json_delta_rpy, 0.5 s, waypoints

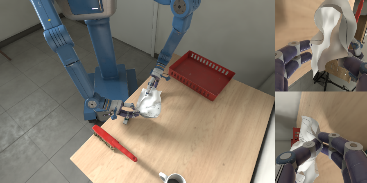R 575 187 55, 21 90 -38, 18 -41 -89, 0, tips 0 -7 146, 12 3 147, -12 3 148. L 456 277 65, 68 -51 -52, 42 -31 85, 33, tips 0 26 146, 12 -23 146, -12 -23 147. Camera 997 153 799, -60 6 -80, 13 99 -2

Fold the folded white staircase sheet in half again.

{"right": {"position": {"x": 0.0, "y": -0.1, "z": 0.1}, "rotation": {"roll": 0.1, "pitch": 0.1, "yaw": 0.0}, "thumb": {"thumb_x": 0.0, "thumb_y": 21.0, "thumb_z": -11.9}, "index": {"index_x": 0.0, "index_y": -13.8, "index_z": -8.1}, "middle": {"middle_x": 0.0, "middle_y": -18.1, "middle_z": -9.5}}, "left": {"position": {"x": -0.4, "y": 0.0, "z": 0.0}, "rotation": {"roll": 0.1, "pitch": 0.0, "yaw": -0.3}, "grip": 0.37, "thumb": {"thumb_x": 0.0, "thumb_y": 6.4, "thumb_z": -0.5}, "index": {"index_x": 0.0, "index_y": -7.9, "index_z": -0.1}, "middle": {"middle_x": 0.0, "middle_y": -7.8, "middle_z": -0.1}}}
